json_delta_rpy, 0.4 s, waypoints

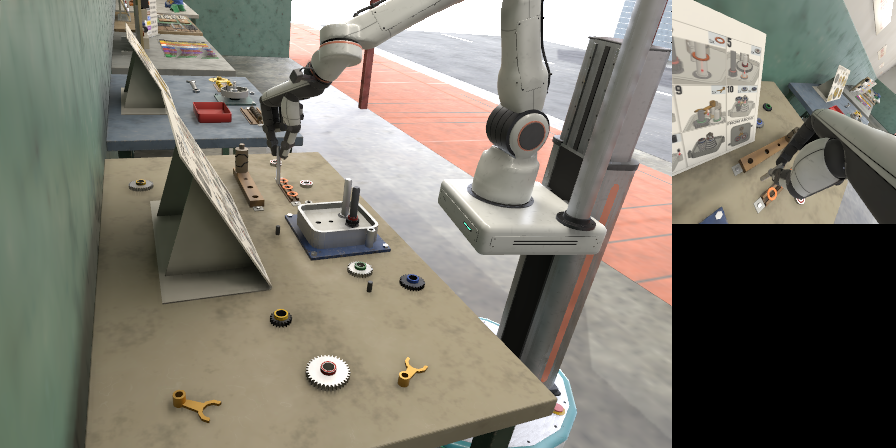R 639 -32 143, 2 -1 -100, 67 -74 2, 0, tips 21 51 176, 23 77 179, 9 64 90, -14 61 79, -31 59 72. Base. Camera 725 1117 534, -18 -87 -45, -98 16 9

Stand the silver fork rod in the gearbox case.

{"arm": {"position": {"x": -57.8, "y": 80.4, "z": 0.0}, "rotation": {"roll": 0.5, "pitch": 1.0, "yaw": -5.5}, "thumb": {"thumb_x": 2.0, "thumb_y": 18.5, "thumb_z": -6.0}, "index": {"index_x": 2.8, "index_y": -18.3, "index_z": -7.0}, "middle": {"middle_x": -0.1, "middle_y": -0.6, "middle_z": 0.1}, "ring": {"ring_x": -0.2, "ring_y": 0.4, "ring_z": -0.3}, "little": {"little_x": 1.0, "little_y": -0.9, "little_z": 1.4}}}
